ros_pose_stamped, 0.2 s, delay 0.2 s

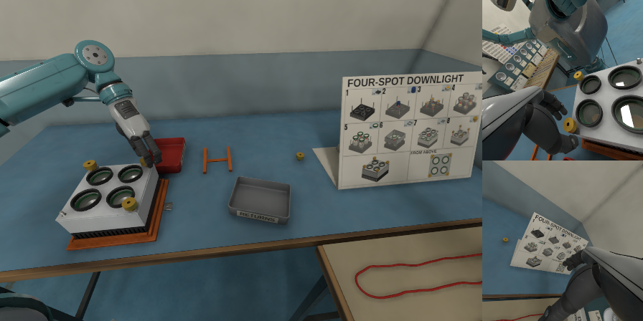R 538 -181 332, 0 0 -100, 100 -1 0, 96, tips 15 -12 123, 21 106 124, 4 106 125. L 424 422 120, 1 -1 -100, 23 97 -1, 42, tips 15 -18 124, 22 -75 125, 4 -75 125. Base. Camera 201 39 437, 67 35 -66, 46 -89 0
right_pose: {position: {x: 0.5377, y: -0.1805, z: 0.3321}, orientation: {x: -0.710, y: -0.704, z: 0.001, w: 0.001}}
right_gripper: {position: 0.0960}
right_thumb: {thumb_x: 0.0150, thumb_y: -0.0120, thumb_z: 0.1231}
right_index: {index_x: 0.0212, index_y: 0.1056, index_z: 0.1242}
right_middle: {middle_x: 0.0041, middle_y: 0.1062, middle_z: 0.1253}
left_pose: {position: {x: 0.4237, y: 0.4215, z: 0.1201}, orientation: {x: 0.117, y: 0.993, z: -0.004, w: 0.005}}
left_gripper: {position: 0.0423}
left_thumb: {thumb_x: 0.0153, thumb_y: -0.0179, thumb_z: 0.1240}
left_index: {index_x: 0.0216, index_y: -0.0754, index_z: 0.1250}
left_middle: {middle_x: 0.0041, middle_y: -0.0751, middle_z: 0.1247}
base: {forward: 0.0000, left: 0.0000, turn_left: 0.000}

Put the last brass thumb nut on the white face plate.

right_pose: {position: {x: 0.5378, y: -0.1803, z: 0.3321}, orientation: {x: -0.710, y: -0.704, z: 0.001, w: 0.001}}
right_thumb: {thumb_x: 0.0150, thumb_y: -0.0119, thumb_z: 0.1231}
left_pose: {position: {x: 0.4800, y: 0.3888, z: 0.1356}, orientation: {x: 0.032, y: 0.999, z: -0.002, w: 0.004}}
left_gripper: {position: 0.0460}
left_thumb: {thumb_x: 0.0153, thumb_y: -0.0159, thumb_z: 0.1240}
left_index: {index_x: 0.0206, index_y: -0.0774, index_z: 0.1250}
left_middle: {middle_x: 0.0041, middle_y: -0.0771, middle_z: 0.1247}
base: {forward: -0.0001, left: 0.0001, turn_left: 0.000}
